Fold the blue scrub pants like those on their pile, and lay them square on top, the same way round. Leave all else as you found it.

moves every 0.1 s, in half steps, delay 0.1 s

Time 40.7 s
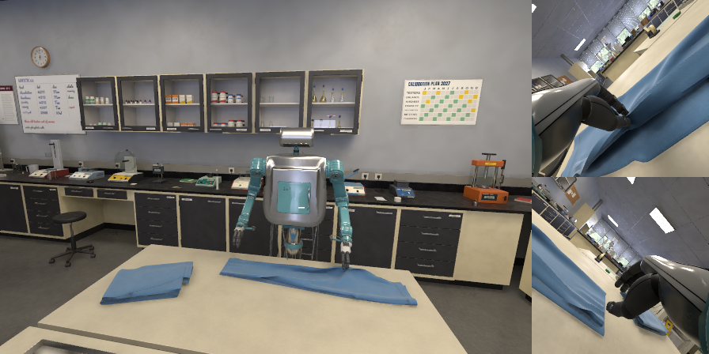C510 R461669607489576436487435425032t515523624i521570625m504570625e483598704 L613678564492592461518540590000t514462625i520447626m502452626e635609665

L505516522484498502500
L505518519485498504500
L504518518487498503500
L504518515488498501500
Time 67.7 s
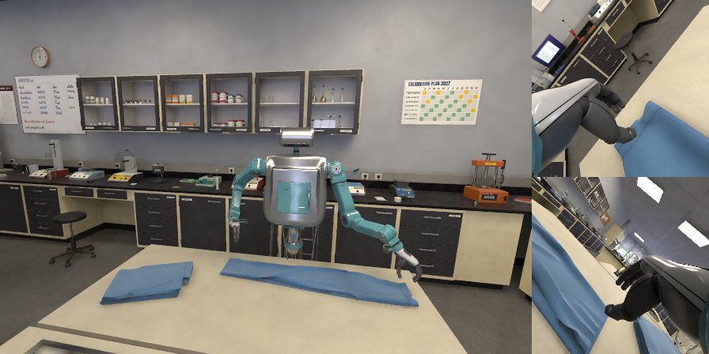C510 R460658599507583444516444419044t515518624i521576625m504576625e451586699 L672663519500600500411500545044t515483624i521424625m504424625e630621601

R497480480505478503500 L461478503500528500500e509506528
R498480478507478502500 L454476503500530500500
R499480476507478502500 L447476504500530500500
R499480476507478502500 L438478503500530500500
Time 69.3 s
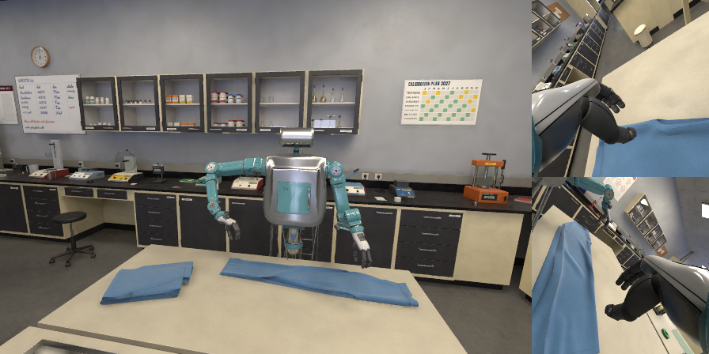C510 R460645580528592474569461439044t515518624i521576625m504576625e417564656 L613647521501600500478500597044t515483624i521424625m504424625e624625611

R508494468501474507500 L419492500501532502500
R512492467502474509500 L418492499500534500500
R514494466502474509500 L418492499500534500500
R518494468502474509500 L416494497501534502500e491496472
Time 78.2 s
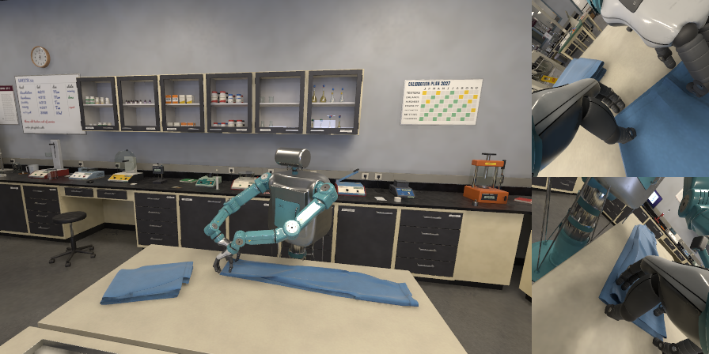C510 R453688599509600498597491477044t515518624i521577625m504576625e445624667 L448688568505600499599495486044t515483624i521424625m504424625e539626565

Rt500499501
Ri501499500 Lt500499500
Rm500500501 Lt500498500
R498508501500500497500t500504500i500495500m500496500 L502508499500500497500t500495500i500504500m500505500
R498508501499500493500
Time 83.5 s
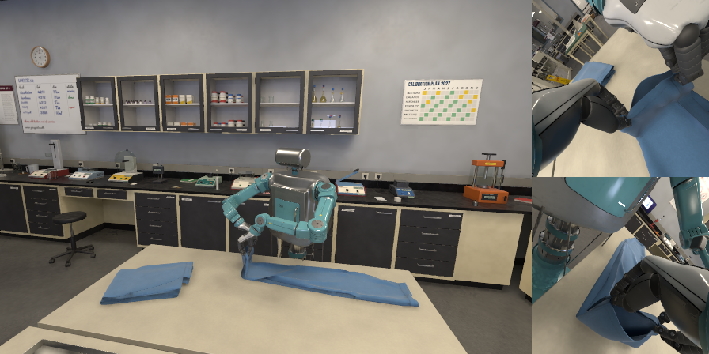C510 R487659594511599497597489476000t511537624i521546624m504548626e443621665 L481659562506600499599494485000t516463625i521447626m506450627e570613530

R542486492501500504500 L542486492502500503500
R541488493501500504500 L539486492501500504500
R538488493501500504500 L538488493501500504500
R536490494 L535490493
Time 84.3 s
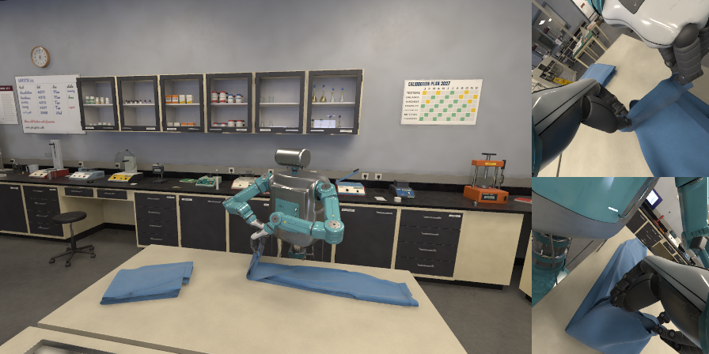C510 R501655591505600499597495476000t511537624i521546624m504548626e445620657 L496654560500600500599500486000t516463625i521447626m506450627e586611526

hold
hold
hold
hold
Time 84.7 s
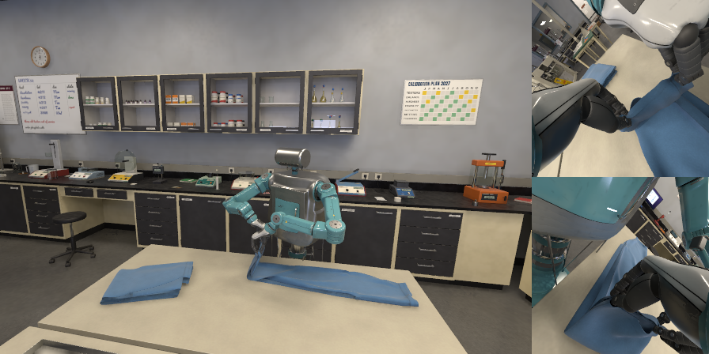C510 R502654591505600499597495477000t511537624i521546624m504548626e445620657 L496654560500600500599500486000t516463625i521447626m506450627e585611526

hold
L499500498
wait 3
R510502500500500503500 L510502497501500502500
R520504497501500504500 L522504495
R529504495501500504500 L529504495501500504500
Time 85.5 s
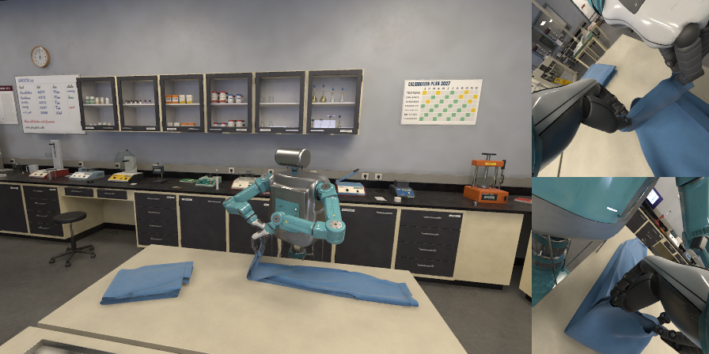C510 R503655591504600499597496476000t511537624i521546624m504548626e446620656 L497655559500600500599500486000t516463625i521447626m506450627e588611526

R532506495501500504500 L531506494501500504500
R535508496502502506500 L533508494501500504500
R536508494502502506500 L536508494502500506500
R539508495502500506500 L541510493501500507500
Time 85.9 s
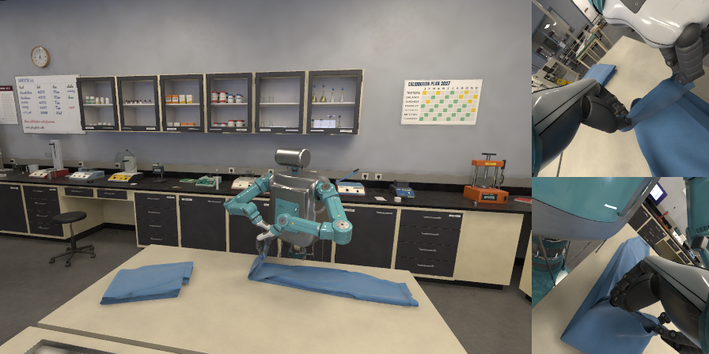C510 R509656590501600500597499476000t511538624i521546624m504548626e448621652 L502656558497600500599503486000t516463625i521447626m506450627e595611526

R541512493502500506500 L541512493499500506500
R542514492501502507500 L541514493501500504500
R543516494501502507500 L542514492502500506500
R543516494501502507500 L542516492501500507500
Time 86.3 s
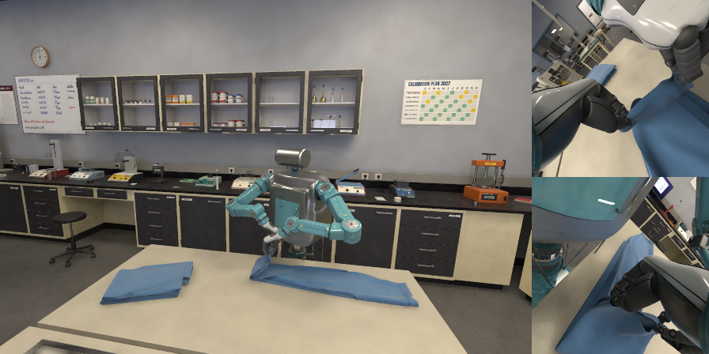C510 R518659588495600501597505475000t511538624i521546624m504548626e453623644 L512659557492600501599508486000t516463625i521447626m506450627e609610527

R543518494502500509500 L542518492501500507500
R543518494503500508500 L542520492502500506500
R542518492503502508500 L542520492502500506500
R541522493502502506500 L542522492501500507500
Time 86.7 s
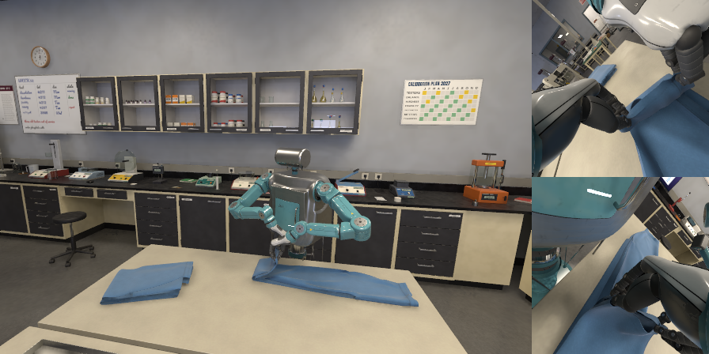C510 R527663587489599503596511475000t511538624i521546624m504548626e460624637 L521662555487599502598513486000t516463625i521447626m506450627e620607530

R542522495499502506500 L541522493501500507500
R539524495499502506500 L541524493501500507500
R539526495502500506500 L538526493501500507500
R536528494502500506500 L538528493502500506500
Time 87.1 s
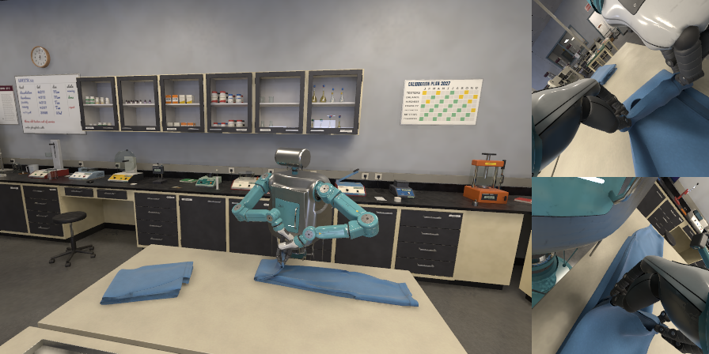C510 R535668585485599504595516474000t511538624i521546624m504548626e467626633 L529667554481598502597519486000t516463625i521447626m506450627e629603533

R535528496501502504500 L535530493502500506500
R532528495501502504500 L533530494501500507500
R530530496501500504500 L532530495499500506500
R529528495501500504500 L529528495501500504500
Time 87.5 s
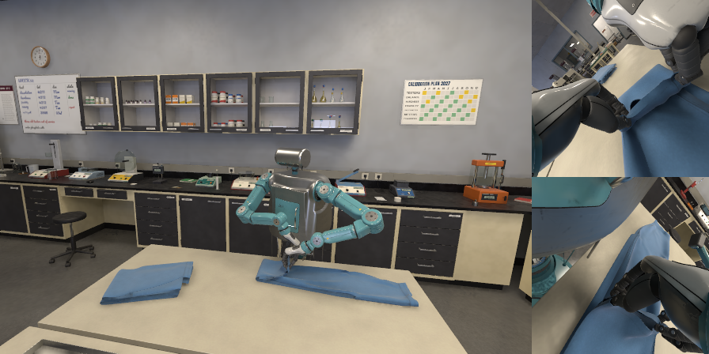C510 R542673584481598505594520473000t511538624i521546624m504548626e473628629 L536673553476597503596524486000t516463625i521447626m506450627e635601536

R528528496501502504500 L526528495501500504500
R523526497501502504500 L525528496501500504500
R520526497e528514496 L522526495501500504500
R519524498501500502500e528520503 L518522496501500504500
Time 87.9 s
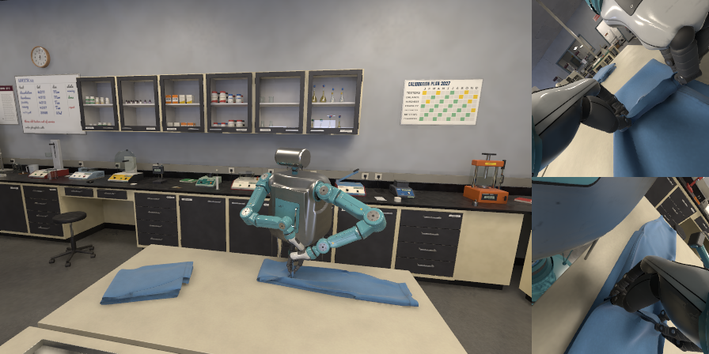C510 R547679583478597506593523473000t511538624i521546624m504548626e479630628 L541679552473596504595527486000t516463625i521447626m506450627e637601537

R516518498500500503500e527520505 L515518496501500504500
R509510498 L509512498
R503504500
hold
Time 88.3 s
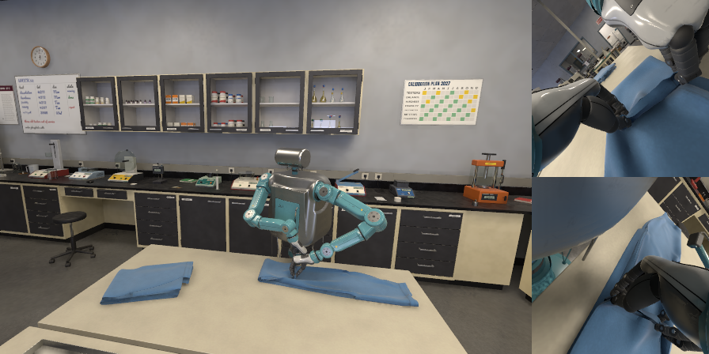C510 R550682583476597506593525473000t511538624i521546624m504548626e483633628 L544682551471596505595530486000t516463625i521447626m506450627e638601538

hold
hold
R504502499 L504502499
R506504498 L506504498
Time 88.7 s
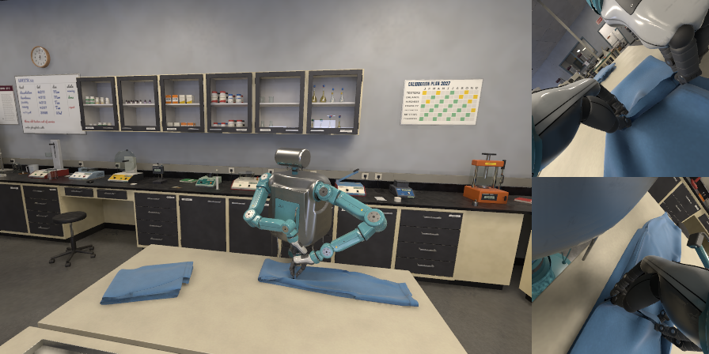C510 R550683583476597506593524473000t511538624i521546624m504548626e483633628 L544682551471596504595530486000t516463625i521447626m506450627e638601538

R510506497 L510504497
R510506497 L512506496
R510506497 L512506496
R509506498 L509506495
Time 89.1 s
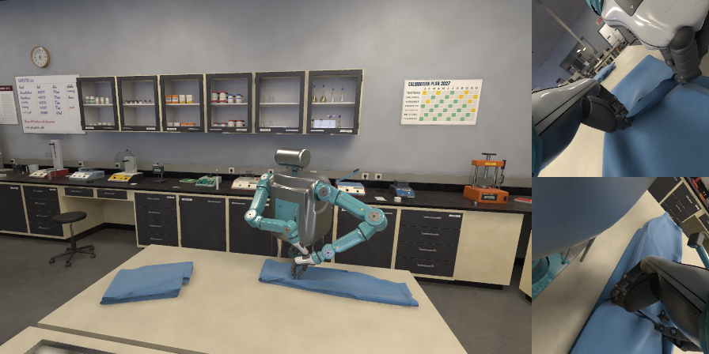C510 R552684582476597506593525473000t511538623i521546624m504548626e485633628 L546684551471596504595530486000t516463625i521447626m506450627e638601538

hold
hold
R500500500
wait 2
R503500500t507524490i498489494m501492495 L503500500t503472488i499517492m499510494
R506500501t505509496i500502499m500504498 L506500501t501488494i500503497m498498497
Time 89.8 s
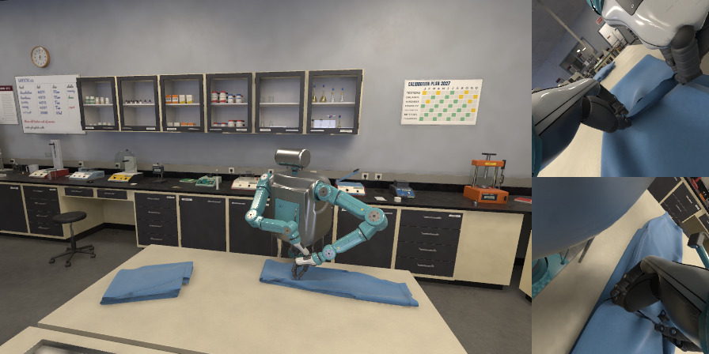C510 R553684582476597506593524473000t511538623i521546624m504548626e486633628 L547684550471596504595530486000t516463625i521447626m506450627e639600539

R507500499t504491501i500518502m500513500 L507500499t500506499i501489500m498485499
R507500499t503484501i499519502m499516500e514508504 L509500498t499514500i501484500m499485500
R509500498t503481502i499518501m499514499e518514506 L509500498t499517500i501484499m499486499
R509500498t501489501i499512500m500512500e518512506 L507500499t499512501i500490500m500490500
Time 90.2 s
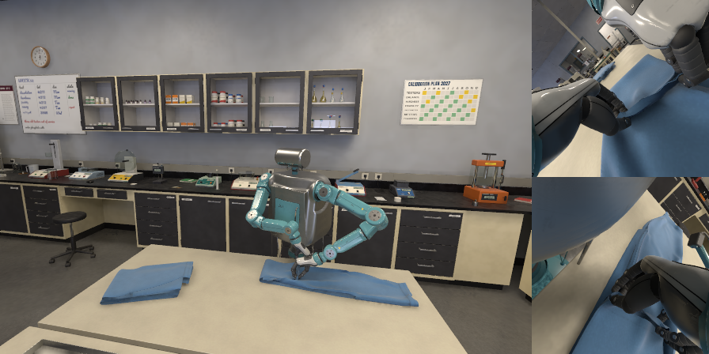C510 R554684582476597506593525473011t515533624i522559625m505559626e487634628 L548684550471596504595529486012t516466624i521438626m504439626e639599539

R509500498t500497500i499506500m500507500e514506502 L508500501t500504500i500497500m499495500
R509498498 L510500500
R509498498m500501500 L509498498
R510496497 L510496497i500501500
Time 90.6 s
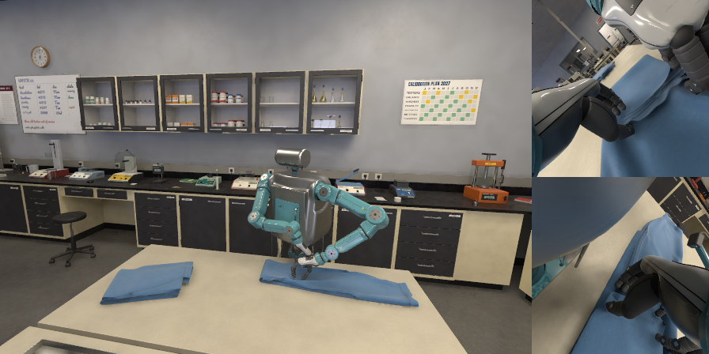C510 R556684581476597506593524473032t515523624i521570626m504570625e491635628 L550684550471596504595530486032t515477624i521429626m504430626e640598539

R512494496 L513494497
R513490494 L513492497
R513486494 L513488497
R512484496 L513484497
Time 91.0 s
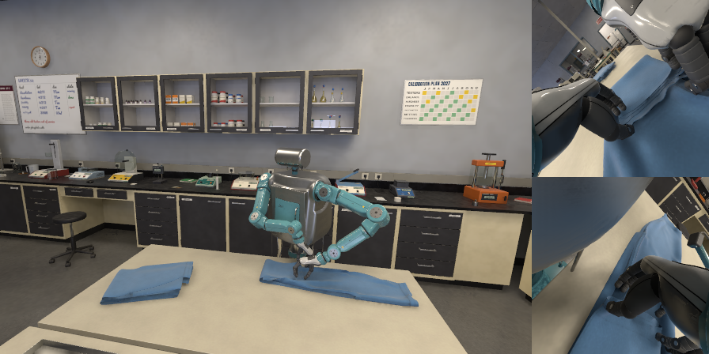C510 R559682581476597506593524473032t515524624i521570626m504570625e493634627 L553682549471596504595530486032t515477624i521430626m504430626e641594539

R509482495502502499500 L512482496
R506480495500502497500 L509480495500500497500
R502480493498502494500 L506478498499500496500
R501478494497502492500 L504478499499500496500
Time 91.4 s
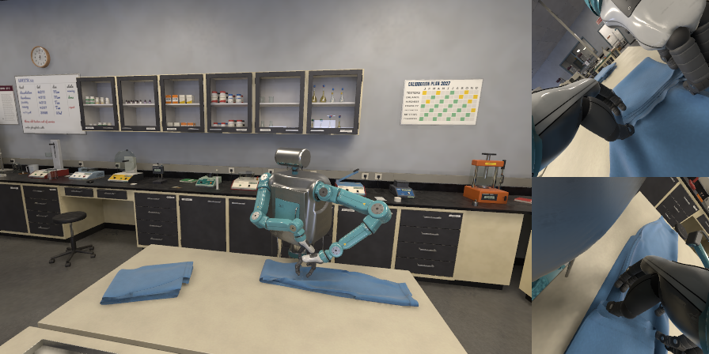C510 R561678579478597507593523472032t515524624i521570626m504570625e493633626 L555678548472596504595528486032t515477624i521430626m504430626e643589540

R501476494498502491500e483490495 L503478498501500494500
R501474494498502491500 L503474495499500493500
R499472493497504492500e488494497 L502472496499502493500e498468497
R499468493498504491500e490486500 L500466497501502492500e491458492
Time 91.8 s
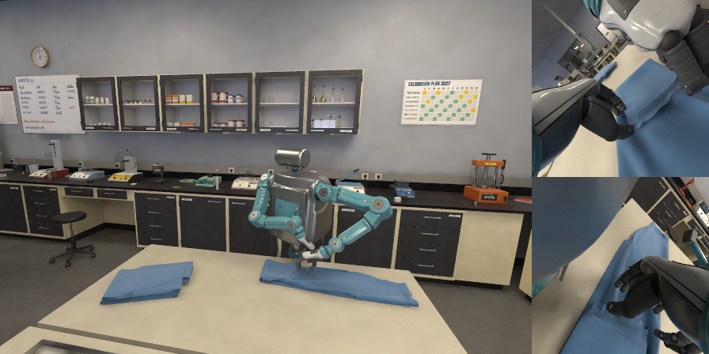C510 R561674578484599505594517470032t515524624i521570626m504570625e490633624 L556674548475597503596525487032t515477624i521430626m504430626e643584540

R500456490497502490500e482472494 L502458496501502492500
R499462493498502491500e477478487 L502460499501500492500
R498474494498502494500e485484491 L496472498
hold
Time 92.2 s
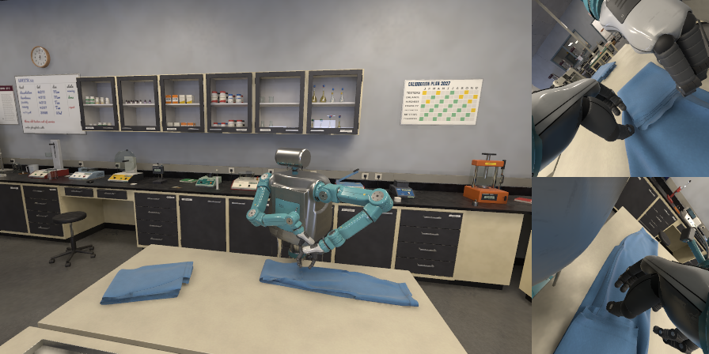C510 R561665576490599503594510468032t515524624i521570626m504570625e487628623 L556665547480598503597520486032t515477624i521430626m504430626e641574538

L500500500500500500500
L500500500
hold
hold
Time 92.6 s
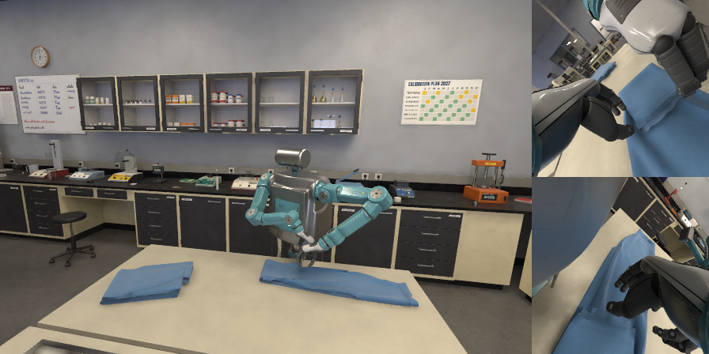C510 R561665576491600503594510467032t515524624i521570626m504570625e487628623 L556665547481598503597520486032t515477624i521430626m504430626e640574538

hold
hold
L501500502
hold
hold
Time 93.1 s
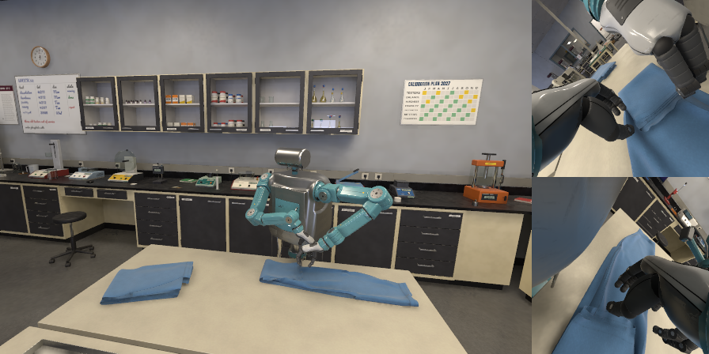C510 R561665576491600503594510467032t515524624i521570626m504570625e487628623 L556665548481598503597520486032t515477624i521430626m504430626e641573538

hold
B500501501
B498506506
R502500499 B495516515
B492526524
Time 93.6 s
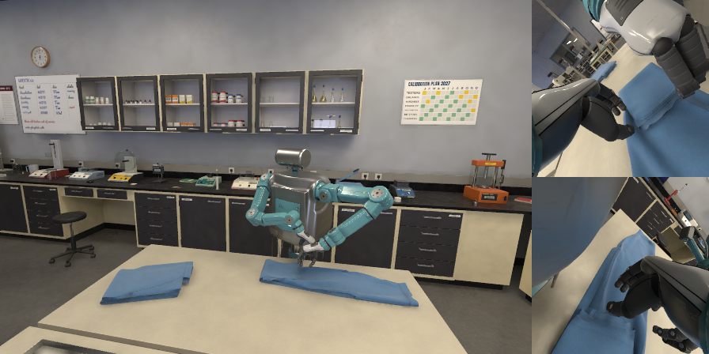C510 R565665575491600503595509469032t515524624i521570626m504570625e490628620 L561665546481598502597519488032t515477624i521430626m504430626e646573538

B490535532
B487543539
B484550545
B482555551
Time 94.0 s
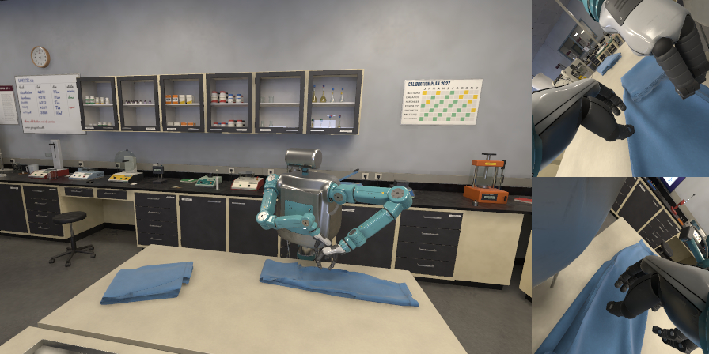C510 R591665568491600502598510481032t515524624i521570626m504570625e511628604 L590665539481598500598519499032t515477624i521430626m504430626e675573541

B480559555
B479562558
B479563559
B479562559
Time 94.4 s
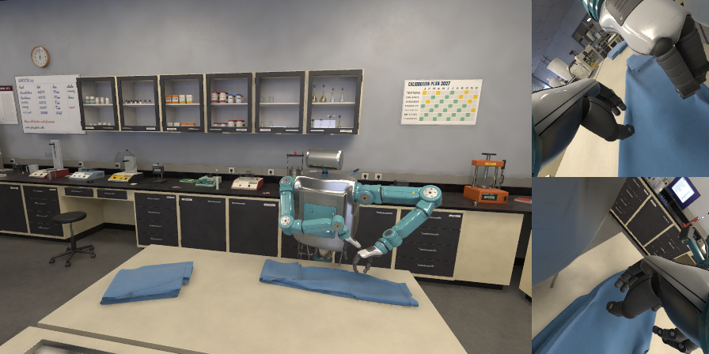C510 R626665563490600500599510496032t515524624i521570626m504570625e537628589 L629665534480598497597520514032t515477624i521430626m504430626e707574548

B479561557
B481558554
B483553550
B485547544
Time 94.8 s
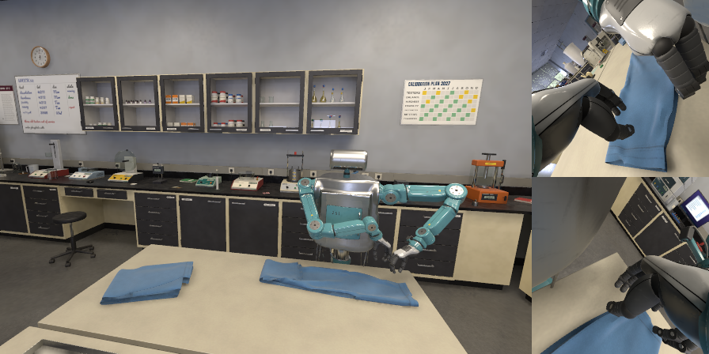C510 R669665565490599499598510515032t515524624i521570626m504570625e582628572 L678665537481598494592520533032t515477624i521430626m504430626e757574568

B487540537
B490532530
B493523522
B496514512
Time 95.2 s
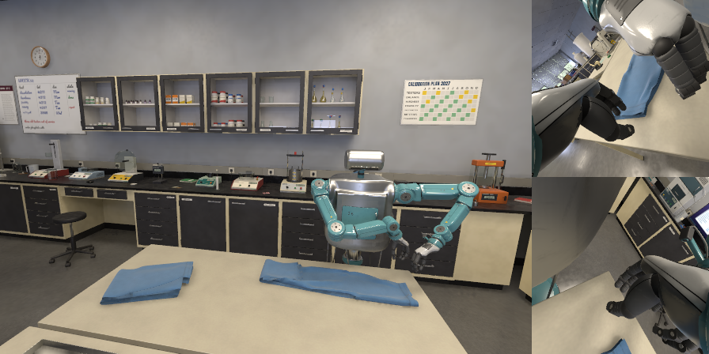C510 R689665569490599498597510524032t515524624i521570626m504570625e599628568 L701665542482598492589520541032t515477624i521430626m504430626e775574579

hold
hold
B500500500
L500500500
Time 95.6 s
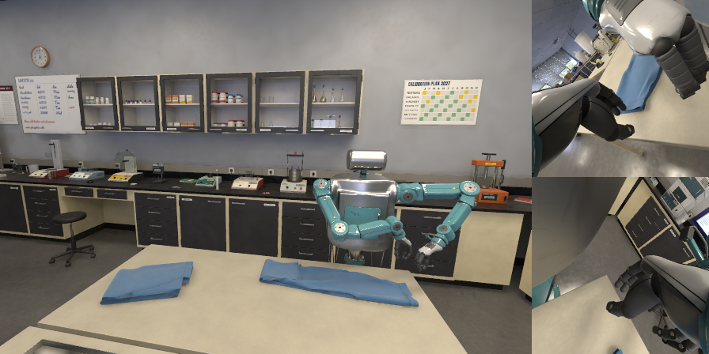C510 R692665569491600497596510525032t515524624i521570626m504570625e604628567 L704665543482598492589520542032t515477624i521430626m504430626e779574582

hold
hold
hold
hold
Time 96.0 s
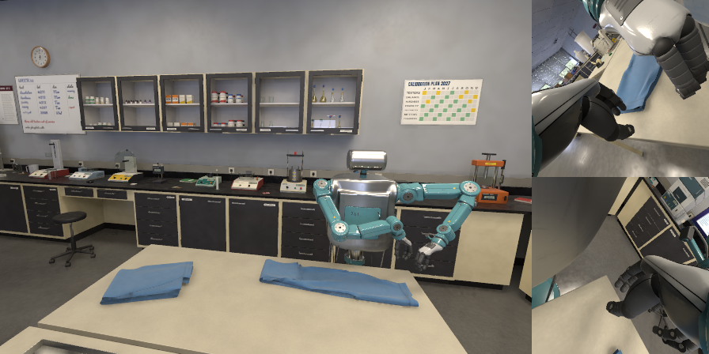C510 R692665570491600498596510525032t515524624i521570626m504570625e605628567 L704665543482598492589520542032t515477624i521430626m504430626e780573582

hold
Le503508508
R497500492500502500500t500494500i500506500m500506500 L494500492500502500500t500505500i500495500m500495500e497502490
R492500481500506500500t500491500i500509500m500509500e491494492 L481500479500508500500t500509500i500491500m500491500e501528492
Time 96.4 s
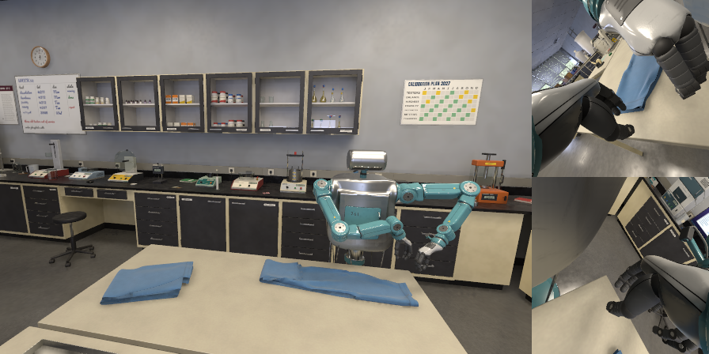C510 R692665569490600497596510524033t515523624i521571626m504571625e604628567 L704665542482598492589520541033t515477624i521429626m504429626e779574581

R488502469500508500500e482482484 L470502468502512499500
R486502463500510500500e478478482 L465504456499514496500e509632534
R483504460500512500500 L470510442500512490500e497684548
R484504457500514497500 L473510437498510491500
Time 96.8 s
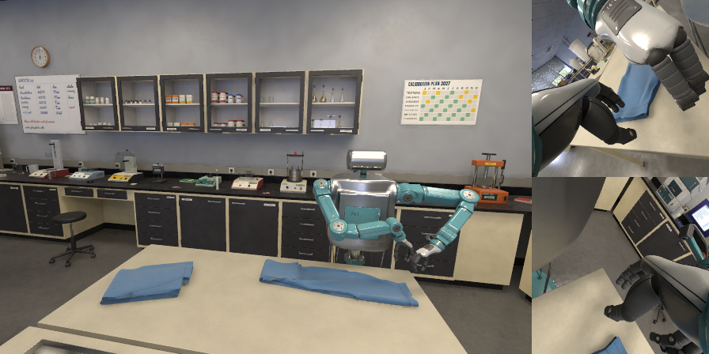C510 R689666562490600498598510517049t515515624i521579626m504579625e601625564 L698666535483598494593518533049t515485624i521421626m504421626e780597586

R481506454500514497500e478494492 L459506448500516497500
R480508452499514498500e478484485 L457508452500518497500
R481510454500516500500e479484486 L458510454499520496500
R482512455502518499500e482492494 L461512454501520494500
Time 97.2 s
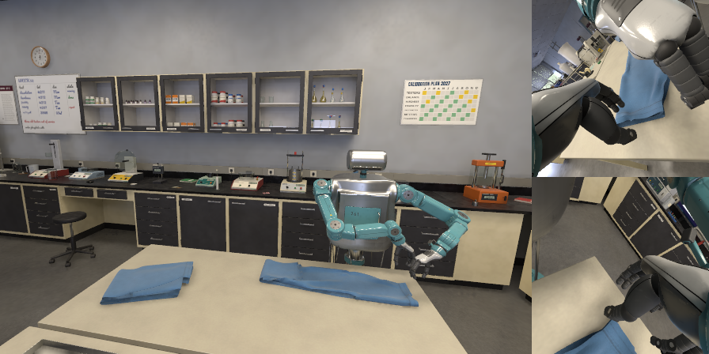C510 R686667552491600499599509507049t515515624i521579626m504579625e596623562 L689667524485599496597516521049t515485624i521421626m504421626e770619580

R485514458500516497500 L461514454502520496500
R485514458499516498500 L464514457500522497500
R486518463499518498500 L467516462499522496500
R488518469499518498500 L471518467499522496500
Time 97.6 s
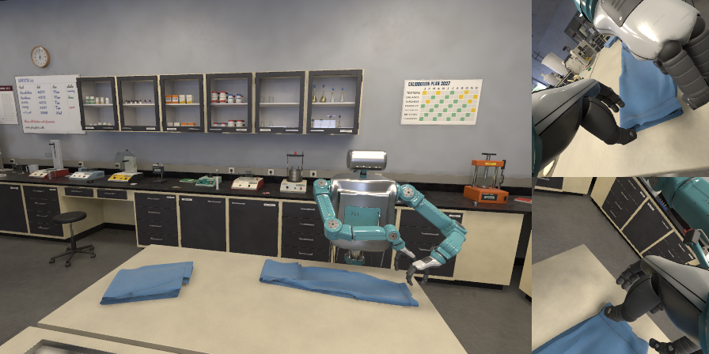C510 R683670544492600500600508496049t515515624i521579626m504579625e594623562 L682670516487599499599513507049t515485624i521421626m504421626e760626571

R489518473499518498500 L473518473499522496500
R493520478500518497500e498530520 L478518479499520496500
R495522484500516497500e505540529 L483520485499518496500
R494522489500514500500e507536528 L487522490500516497500
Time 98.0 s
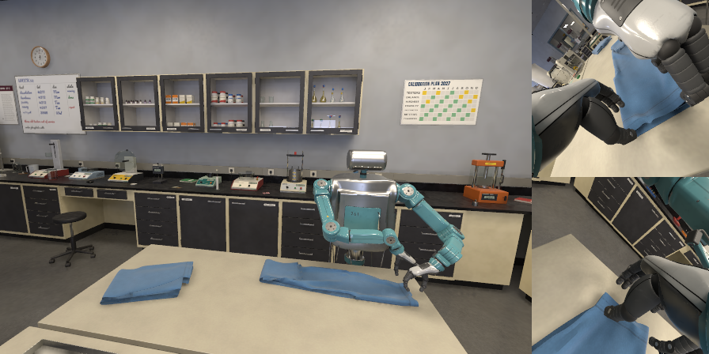C510 R681675539494600502598506482049t515515624i521579626m504579625e592629566 L677675511490600501599510490049t515485624i521421626m504421626e749630561

R497522492498510501500 L492522493502512499500
R498526494 L495526497
R499530496e497500500 L496528495
R498530497e496496495 L498532497
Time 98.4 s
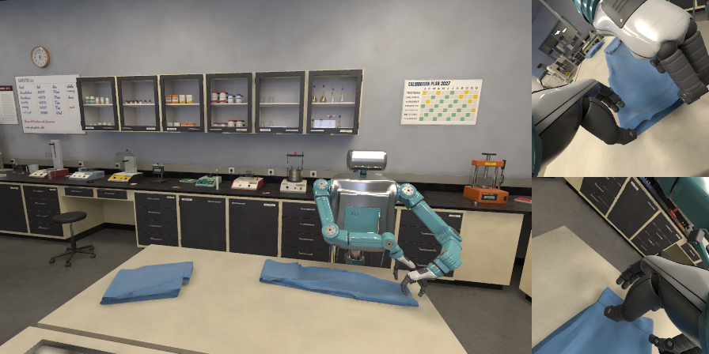C510 R680680537494600501597506477049t515515624i521579626m504579625e593631568 L676680510491600502598509485049t515485624i521421626m504421626e745632559

R498530497 L497532500
R499530498 L497530500
R500528500 L499528498
R500526500 L500526500498500501500
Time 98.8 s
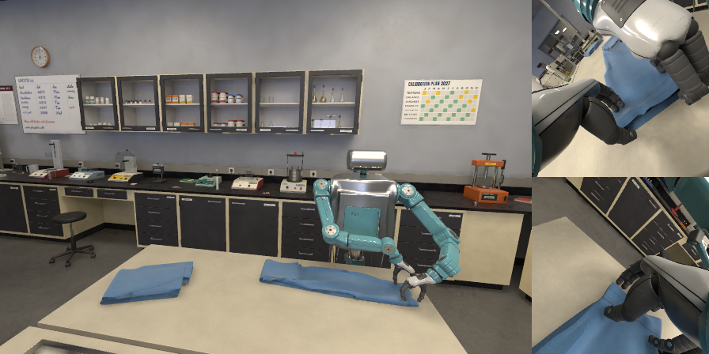C510 R680686537494600501597506477049t515515624i521579626m504579625e593632569 L675686509491600502598509485049t515485624i521421626m504421626e743634559

R500518500 L500518500
R500510500 L500508500
Lm501499500
Ri501501500
